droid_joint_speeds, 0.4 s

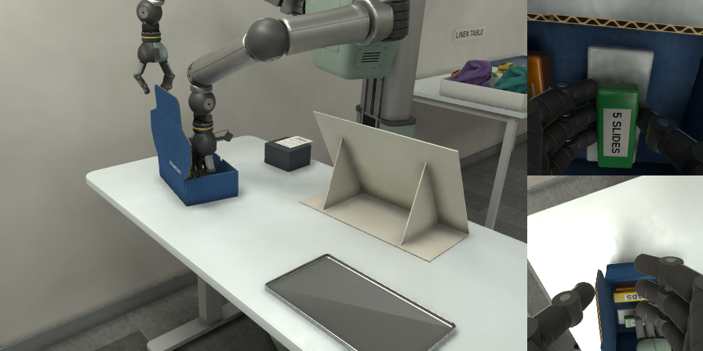R joints 115 24 -124 79 -72 27 -45, 623 -202 1016, 0 1 -100, -99 -13 0, 34, tips 0 -27 145, 23 25 146, 0 25 147, -23 25 147. L joints 85 11 -113 82 -66 -1 80, 525 42 791, 0 0 -100, -15 99 0, 29, tips 0 25 144, 23 -22 146, 0 -21 146, -23 -20 146. Torso joints 745. Base. Camera 822 1363 1361, -32 -87 -38, -94 34 2

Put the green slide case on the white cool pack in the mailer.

[0.00, 0.00, 0.00, 0.00, 0.00, 0.00, 0.00, 0.73, 0.000, 0.000, 0.000, 0.000, 0.000, 0.000, 0.000, 0.000, 0.000, 0.000, 0.000, 0.000, -0.01, 0.00, -0.01, -0.01, 0.01, -0.01, -0.01, 0.89, 0.000, 0.000, 0.000, 0.000, 0.000, 0.000, 0.000, 0.000, 0.000, 0.000, 0.000, 0.000, 0.000, 0.000, 0.000, 0.000]
